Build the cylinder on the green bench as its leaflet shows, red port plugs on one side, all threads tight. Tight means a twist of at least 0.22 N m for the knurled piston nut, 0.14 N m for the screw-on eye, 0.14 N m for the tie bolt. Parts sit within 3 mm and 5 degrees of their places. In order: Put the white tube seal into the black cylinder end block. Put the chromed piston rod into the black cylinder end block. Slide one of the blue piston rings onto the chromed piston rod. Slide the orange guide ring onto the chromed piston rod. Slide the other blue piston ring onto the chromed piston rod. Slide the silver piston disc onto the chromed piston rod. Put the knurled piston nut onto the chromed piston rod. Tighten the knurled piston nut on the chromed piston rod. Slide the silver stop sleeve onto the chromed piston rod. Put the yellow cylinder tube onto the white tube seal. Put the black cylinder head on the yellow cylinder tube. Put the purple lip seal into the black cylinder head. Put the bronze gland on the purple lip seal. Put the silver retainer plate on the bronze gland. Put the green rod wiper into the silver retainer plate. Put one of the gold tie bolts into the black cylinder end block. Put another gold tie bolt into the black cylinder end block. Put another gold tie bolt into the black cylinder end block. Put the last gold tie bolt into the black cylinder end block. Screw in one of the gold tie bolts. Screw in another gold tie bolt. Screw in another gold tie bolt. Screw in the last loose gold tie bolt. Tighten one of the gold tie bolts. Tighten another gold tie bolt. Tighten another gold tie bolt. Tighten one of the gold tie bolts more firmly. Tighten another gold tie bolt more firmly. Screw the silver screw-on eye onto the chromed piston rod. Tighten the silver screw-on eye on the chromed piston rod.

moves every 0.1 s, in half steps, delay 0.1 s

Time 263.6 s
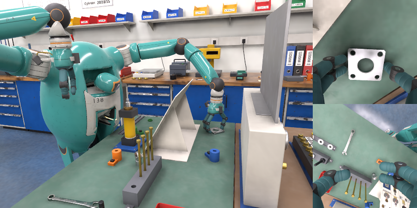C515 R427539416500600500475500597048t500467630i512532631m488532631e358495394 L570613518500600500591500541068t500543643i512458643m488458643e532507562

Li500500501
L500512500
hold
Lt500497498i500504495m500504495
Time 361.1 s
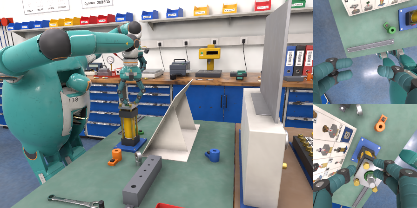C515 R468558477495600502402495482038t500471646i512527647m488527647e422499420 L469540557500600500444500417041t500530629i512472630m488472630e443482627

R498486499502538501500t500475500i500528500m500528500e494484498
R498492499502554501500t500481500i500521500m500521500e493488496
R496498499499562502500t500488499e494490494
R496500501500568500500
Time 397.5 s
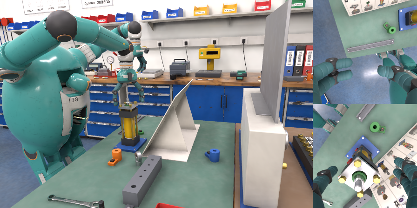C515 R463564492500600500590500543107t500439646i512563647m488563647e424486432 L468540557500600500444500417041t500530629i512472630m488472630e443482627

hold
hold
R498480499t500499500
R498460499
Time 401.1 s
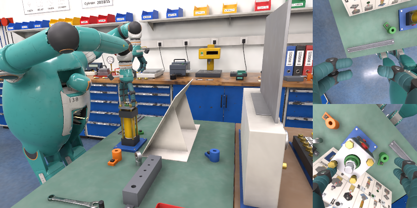C515 R463564492501600500455500590110t500436646i512563647m488563647e425495427 L469540557500600500444500417041t500530629i512472630m488472630e443482627

R474502502
R480500514t500504501
R487500521t500506501
R487500521t500508502
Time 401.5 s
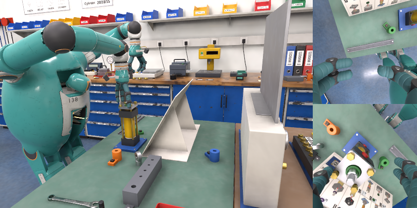C515 R458564490500600500457500590116t500430644i512563647m488563647e424494425 L469540557500600500444500417041t500530629i512472630m488472630e443482627

R488498517t500510502
R498498482t500510502
R513500456t500509502
R548502484t500504501e506504508
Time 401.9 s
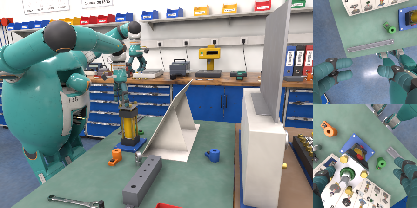C515 R456564491500600500457500590109t500437645i512563647m488563647e423494425 L469540557500600500444500417041t500530629i512472630m488472630e443482627

R572498531t500498500
R536498542t500496500
R485500525
R475498498
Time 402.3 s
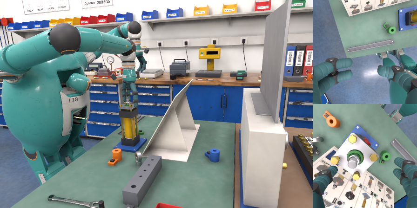C515 R466564493499600500457500590108t500438646i512563647m488563647e427496430 L469540557500600500444500417041t500530629i512472630m488472630e443482627

R487500481
R490502480t500499499
R481502481
R473500491
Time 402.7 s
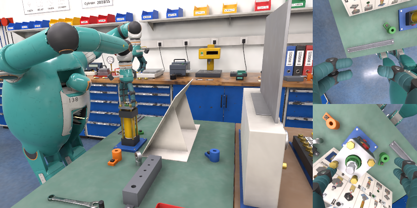C515 R463564491501600500456500590111t500435646i512563647m488563647e425495427 L469540557500600500444500417041t500530629i512472630m488472630e443482627

R472500501
R478500514t500504501
R487500521t500506501
R488500521
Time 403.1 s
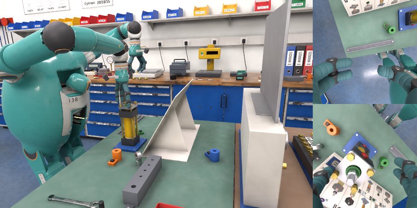C515 R458564490500600500457500590115t500431644i512563647m488563647e424495425 L468540557500600500444500417041t500530629i512472630m488472630e443482627

R490500516t500509502
R499500483t500508502e491494484
R514502454
R546502484
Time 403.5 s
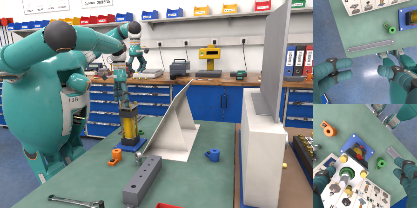C515 R456564491501600500457500590109t500437645i512563647m488563647e424494425 L469540557500600500444500417041t500530629i512472630m488472630e443482627

R568498536t500498500
R533498547t500497500
R485502525
R476500496
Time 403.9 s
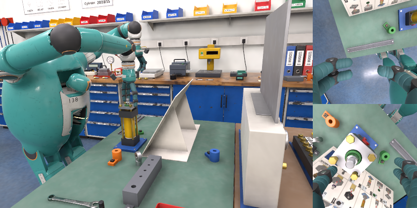C515 R465564494499600500457500590109t500438646i512563647m488563647e427496430 L469540557500600500444500417041t500530629i512472630m488472630e443482627

R488502479
R491504476
R482504477t500497499
R472504482t500494498e491492484
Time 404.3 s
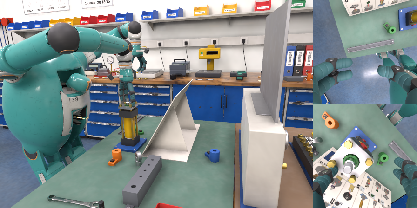C515 R463564493501600501455500589106t500440647i512563647m488563647e425495427 L469540557500600500444500417041t500530629i512472630m488472630e443482627

R467504487t500493498
R464504494t500493498
R463504498
R462502500t500496499
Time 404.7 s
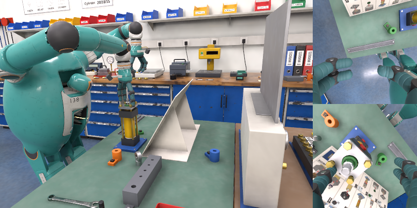C515 R461564493502600502451500587110t500436645i512563647m488563647e425494426 L470540558500600500444499417041t500530629i512472630m488472630e443482627

R460500493
R470500458t500501500
R483500433
R515506463t500500499
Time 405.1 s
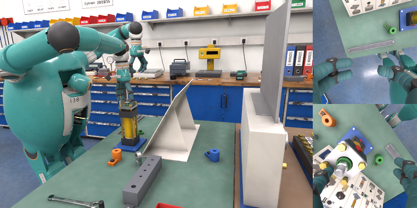C515 R460563494503600503448499585111t500435645i512563647m488563647e424494425 L470540558500600500444499417041t500530629i512472630m488472630e443482627

R491498495501500498500t500491498
R481498500t500486498 L496498492
Rt500489498
Rt500490498
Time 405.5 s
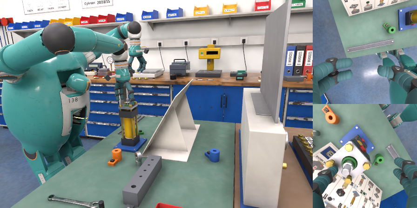C515 R460563493505600505443498582107t500439646i512563647m488563647e424496424 L468540557500600500444500417041t500530629i512472630m488472630e443482627

Rt500489497
R496494488
R496478488t500490497
R499462489497510503500
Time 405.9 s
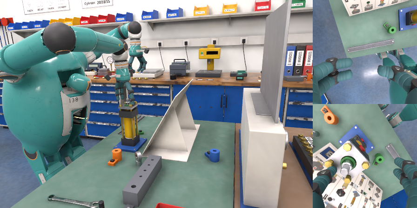C515 R460562493504600505445498583109t500437646i512563647m488563647e424495424 L469540557500600500444500417041t500530629i512472630m488472630e443482627

R515464494496514505500t500496499
R530476500494518506500t500504501e507482528
R537496502494520506500t500507502
R533514503494518504500
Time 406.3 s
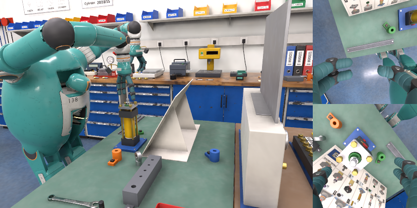C515 R463555492501600502453499588117t500429644i512563647m488563647e424491427 L468540557500600500444500417041t500530629i512472630m488472630e443482627

R517530499497510503500
R504532499
R500534500
R500530500
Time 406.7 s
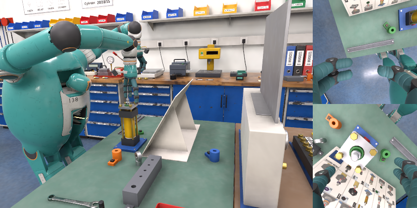C515 R467560492498600499460500592111t500435645i512563647m488563647e427494431 L469540557500600500444500417041t500530629i512472630m488472630e443482627

R500518500
hold
hold
R482498509
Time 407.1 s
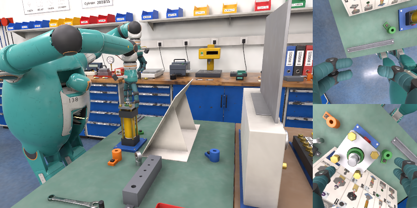C515 R467565492499600499460500592111t500435645i512563647m488563647e427497430 L469540557500600500444500417041t500530629i512472630m488472630e443482627

R466496512
R475496500e492486491
R490498486
R486498480
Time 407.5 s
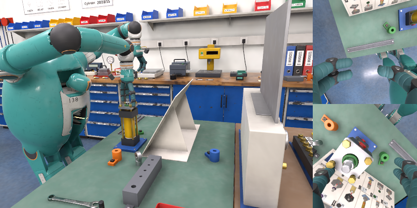C515 R463564493500600499459500591113t500434645i512563647m488563647e426495429 L469540557500600500444500417041t500530629i512472630m488472630e443482627

R479500482t500502501
R477500492t500503501
R478500503t500505501
R483498513
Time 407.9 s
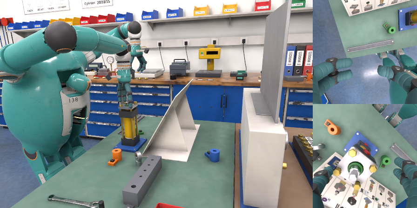C515 R460564490499600499460500592114t500432645i512563647m488563647e424494426 L468540557500600500444500417041t500530629i512472630m488472630e443482627

R490498518t500505501
R491500520t500505501
R491500514
R499500478t500505501
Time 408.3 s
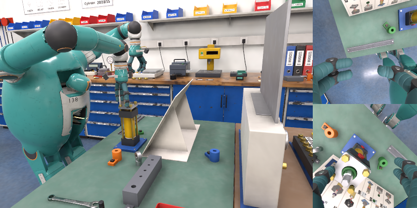C515 R457564493499600499461500592112t500435645i512563647m488563647e425494427 L469540557500600500444500417041t500530629i512472630m488472630e443482627

R515500450
R548500484t500501500
R571498539t500497500
R534500548t500496499e523500550
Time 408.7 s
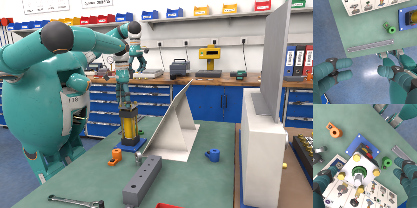C515 R461564488499600500460500592107t500439646i512563647m488563647e424495425 L468540557500600500444500417041t500530629i512472630m488472630e443482627

R483500524
R474500495
R488500479
R489502475t500499500
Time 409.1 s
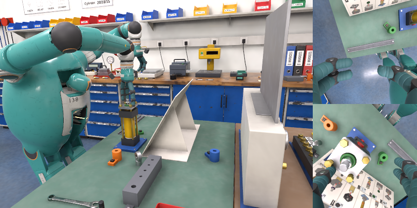C515 R463563494499600499460500592110t500436646i512563647m488563647e427495430 L469540557500600500444500417041t500530629i512472630m488472630e443482627

R481504476
R470504483t500495499
R469500498
R478498514
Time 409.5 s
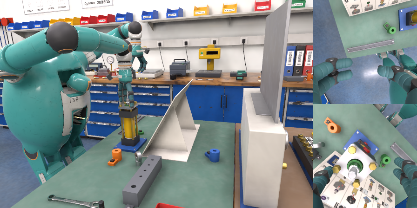C515 R461564490499600499459500591114t500432645i512563647m488563647e425495426 L469540557500600500444500417041t500530629i512472630m488472630e443482627

R488500521t500504501
R491500520
R490500511t500506502
R498498476t500506502
